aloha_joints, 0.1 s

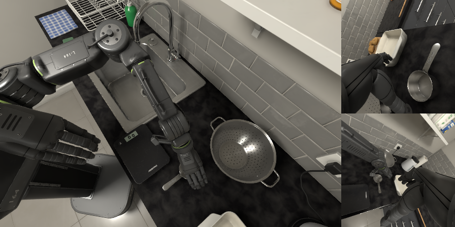R joints 155 10 -98 105 -64 81 -89, 341 66 1324, 0 0 -100, 100 0 0, 81, tips 13 -10 103, 18 89 104, 3 89 105, -11 90 102, -24 88 86. L joints 106 36 -120 92 98 -30 -17, 595 101 1022, 23 11 -97, -41 91 0, 81, tips 12 31 89, 17 -109 90, 3 -110 91, -11 -109 90, -25 -103 73. Torso joints 780. Camera 544 4 1609, -7 45 -89, 99 14 -1
[1.842, 0.624, -2.100, 1.611, 1.703, -0.518, -0.292, 1.00, 0.012, 0.031, 0.089, 0.017, -0.109, 0.090, 0.003, -0.110, 0.091, -0.011, -0.109, 0.090, -0.025, -0.103, 0.073, 2.697, 0.182, -1.703, 1.841, -1.122, 1.415, -1.551, 1.00, 0.013, -0.010, 0.103, 0.018, 0.089, 0.104, 0.003, 0.089, 0.105, -0.011, 0.090, 0.102, -0.024, 0.088, 0.086, 0.780]

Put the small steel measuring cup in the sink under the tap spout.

[1.832, 0.621, -2.104, 1.607, 1.694, -0.507, -0.288, 1.00, 0.012, 0.026, 0.094, 0.017, -0.104, 0.094, 0.003, -0.104, 0.097, -0.011, -0.101, 0.096, -0.024, -0.097, 0.078, 2.697, 0.182, -1.703, 1.841, -1.122, 1.415, -1.551, 1.00, 0.013, -0.010, 0.103, 0.018, 0.089, 0.104, 0.003, 0.089, 0.105, -0.011, 0.090, 0.102, -0.024, 0.088, 0.086, 0.780]
